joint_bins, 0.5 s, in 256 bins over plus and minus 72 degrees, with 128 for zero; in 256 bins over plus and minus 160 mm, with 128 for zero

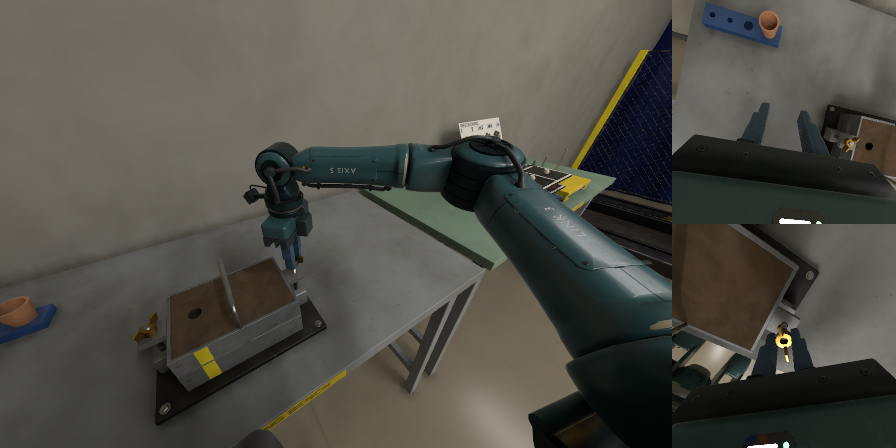R joints 102 17 -97 83 -78 89 6, 489 -40 147, -1 -1 -100, 86 -52 0, 20. L joints 91 89 -65 120 -96 95 47, 402 423 244, 42 12 -90, 29 -96 1, 41. Torso joints 378. Base. Camera 115 -25 476, 80 -24 -55, -28 -96 0

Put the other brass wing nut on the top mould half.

127 128 128 127 127 127 128 23 128 128 128 128 128 128 128 94 128 128 128 128
